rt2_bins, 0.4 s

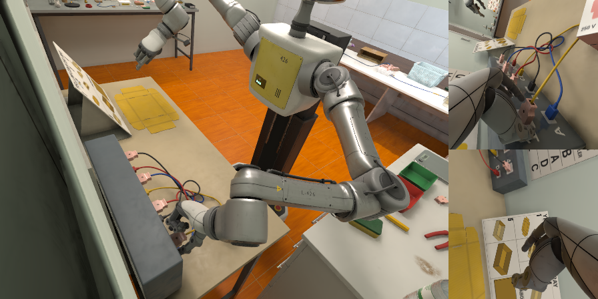R 517 -359 254, 31 -46 -83, 82 57 -1, 30, tips 13 19 134, 16 83 135, 7 47 80, -11 43 71. L 710 331 132, 51 -7 -86, 15 99 1, 33, tips 13 -17 134, 17 -85 135, 7 -47 74, -11 -44 66. Base. Camera 834 571 686, -50 -54 -67, -81 57 14

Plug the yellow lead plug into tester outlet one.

0 128 128 128 128 128 128 182 128 128 128 128 128 128 128 128 128 128 128 128 125 128 137 128 128 128 168 128 128 128 128 128 128 128 128 130 128 128 130 128 128 128
